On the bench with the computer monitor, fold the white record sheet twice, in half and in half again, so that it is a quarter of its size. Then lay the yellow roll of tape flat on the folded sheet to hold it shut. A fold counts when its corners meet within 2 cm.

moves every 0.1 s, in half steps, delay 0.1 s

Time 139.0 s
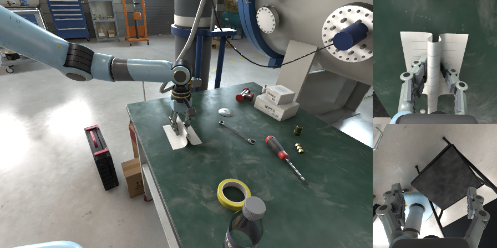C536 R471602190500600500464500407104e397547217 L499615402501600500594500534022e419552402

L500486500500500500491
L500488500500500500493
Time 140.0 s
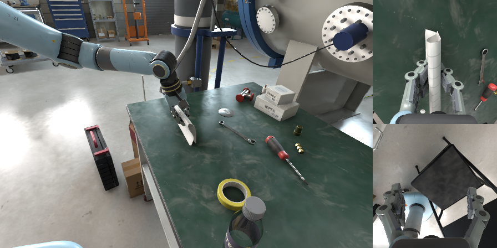C536 R471602190500600500464500407104e397547217 L502605403531594512589466532003e408547415

L507488505511500465500
L507488503511500465500
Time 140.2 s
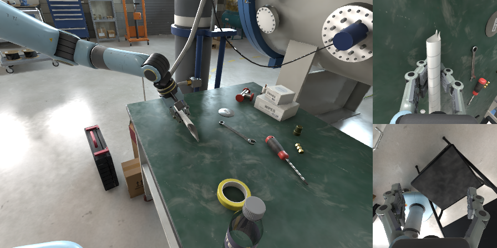C536 R471602190500600500464500407104e397547217 L503604404543589516584454530003e404546418

L507488503511500467500
L507488503511500467500
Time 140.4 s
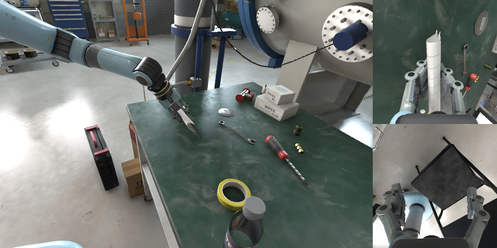C536 R471602190500600500464500407104e397547217 L503603404554582520577443528003e400544421

L507488503512500469500
L502492500508500480500
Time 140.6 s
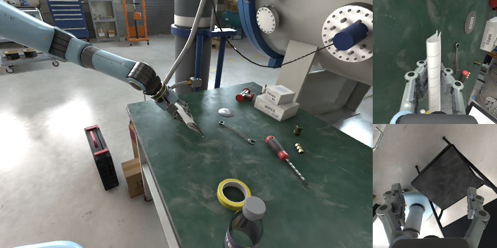C536 R471602190500600500464500407104e397547217 L504601404563574523570433525003e397544422

hold
L500500500
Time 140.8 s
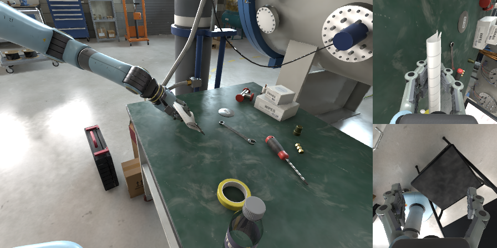C536 R471602190500600500464500407104e397547217 L504601404568570525565428524003e395545423

hold
L496502499500500498500
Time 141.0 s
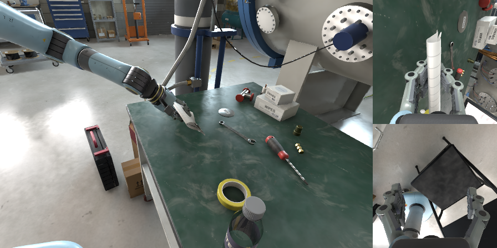C536 R471602190500600500464500407104e397547217 L505601404568570525565428524003e395545422

L482516494503500493500
L466532487505500487500
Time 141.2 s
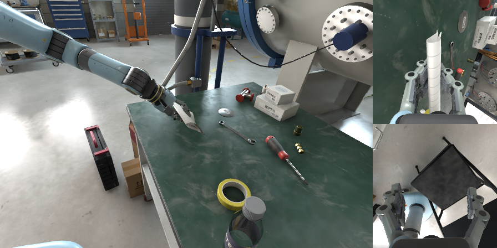C536 R471602190500600500464500407104e397547217 L504601404568569525564427524003e395545423

L460542486505500487500
L463542488504500491500
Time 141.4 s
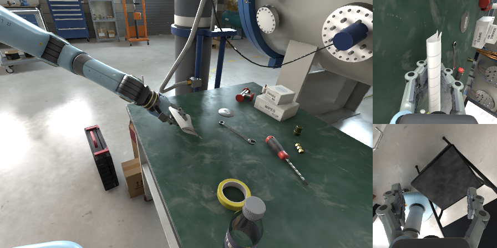C536 R471602190500600500464500407104e397547217 L500605403572565526561424522003e391548422

L469544490501500496500
L476542491498500500510
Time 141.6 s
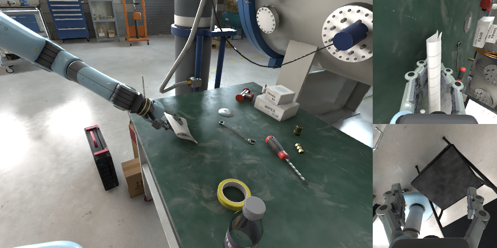C536 R471602190500600500464500407104e397547217 L496610401574562527558422521003e386552420

L480522494495500513500
L485498495491500526514
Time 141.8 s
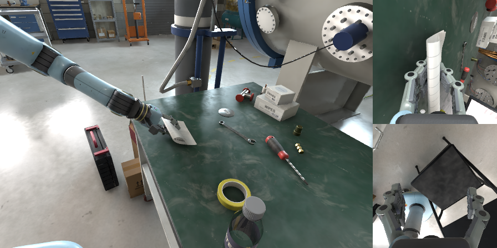C536 R471602190500600500464500407104e397547217 L494614401573563526559423522009e383555417

L491492496489500533500
L493496497487500535508
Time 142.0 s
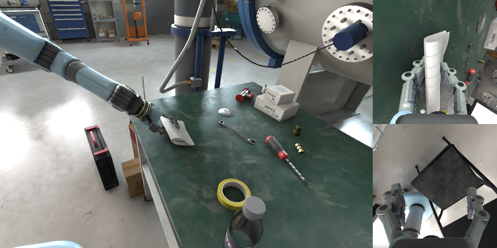C536 R471602190500600500464500407104e397547217 L493613400566572524567430524019e385552419

L494498499486500538500
L494498499486500538509
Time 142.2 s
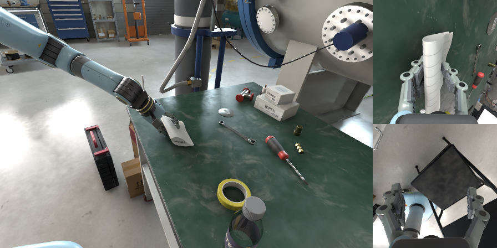C536 R471602190500600500464500407104e397547217 L492613400552583519578444528026e392548422

L493498497487500535500
L493500497487500535511
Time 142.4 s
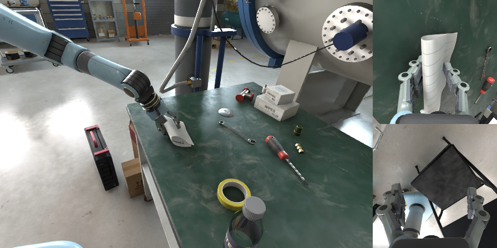C536 R471602190500600500464500407104e397547217 L491613400544588516583453530034e394547422

L491504498487500535500
L491506496487500535515
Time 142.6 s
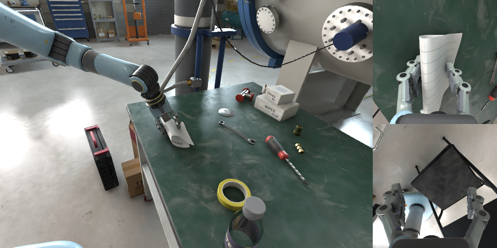C536 R471602190500600500464500407104e397547217 L491613399532594512588466532043e398547420

L491510496487500535500
L489514496487500535524
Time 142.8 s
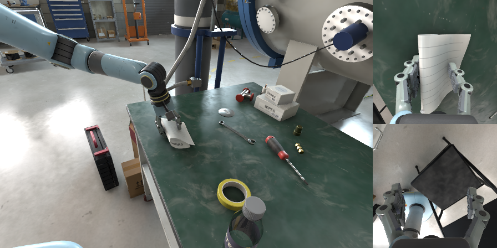C536 R471602190500600500464500407104e397547217 L490614399519598507592479533054e402549417

L484514493488500531500
L482510492490500529529
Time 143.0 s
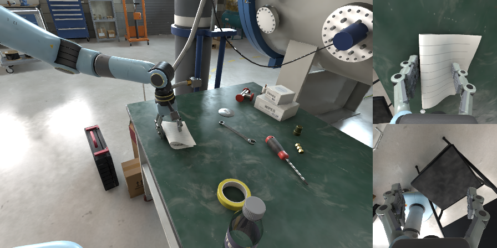C536 R471602190500600500464500407104e397547217 L488616399506600502594493534066e406551413

L482504494492500522500
L482500494493500516500
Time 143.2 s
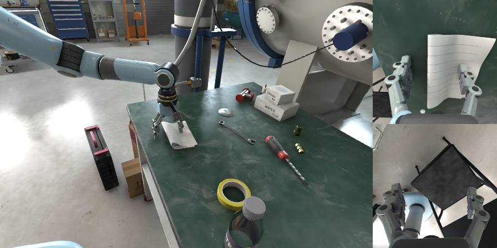C536 R471602190500600500464500407104e397547217 L487617398497600499594504534088e409553410

L487502497496500509500
hold
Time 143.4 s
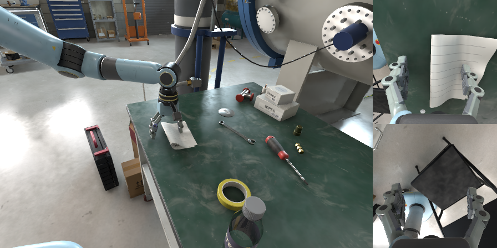C536 R471602190500600500464500407104e397547217 L485616397492600496594508534090e411553409

hold
hold
L496494501
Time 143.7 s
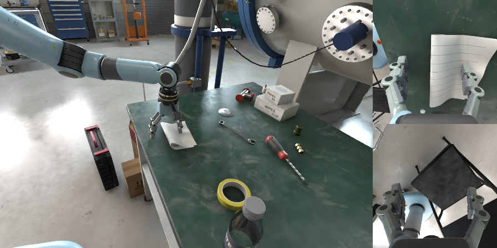C536 R471602190500600500464500407104e397547217 L485616397492600496594509533090e411553408

L494486499
L489486498500500502500
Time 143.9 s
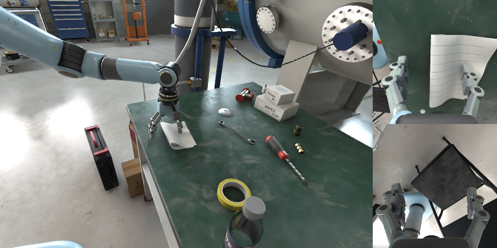C536 R471602190500600500464500407104e397547217 L484615397492600496594509534090e411552409

L485492495
L489504496
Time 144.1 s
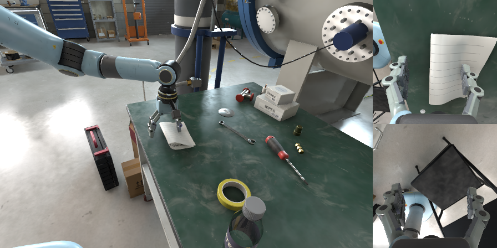C536 R471602190500600500464500407104e397547217 L483614397491600496594510533090e410551411

L496514499
L500514500
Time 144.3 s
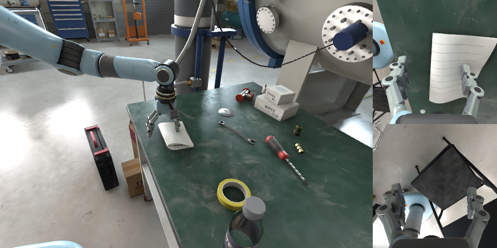C536 R471602190500600500464500407104e397547217 L482615396491600497594510534090e409552410

L500510500
hold
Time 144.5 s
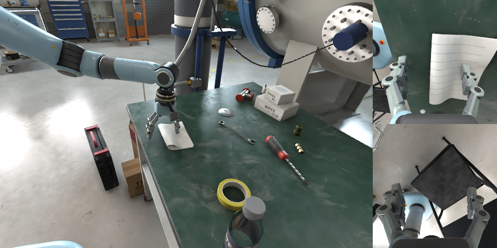C536 R471602190500600500464500407104e397547217 L482616396491600497594510534090e409552410

hold
hold
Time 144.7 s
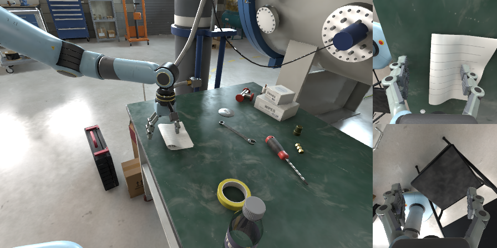C536 R471602190500600500464500407104e397547217 L482616396491600497594509534090e409552410

L500498502495498515500
L500490502490498529496
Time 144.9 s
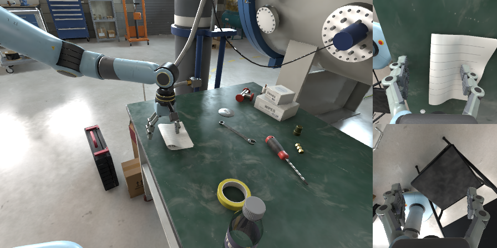C536 R471602190500600500464500407104e397547217 L482616396492600497594509534090e409552410

L504486501487500535500
L507486503487500535486
